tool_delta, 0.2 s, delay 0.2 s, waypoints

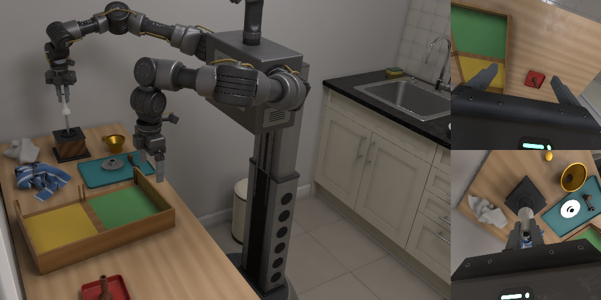R -637 751 1721, 0 100 0, 100 0 -2, 17. L -183 684 1098, 0 100 0, 52 0 -85, 110. Base. Camera 1010, 2 49 87, 100 -5 0

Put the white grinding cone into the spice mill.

R500500508500500502483 L500499500 B500500499
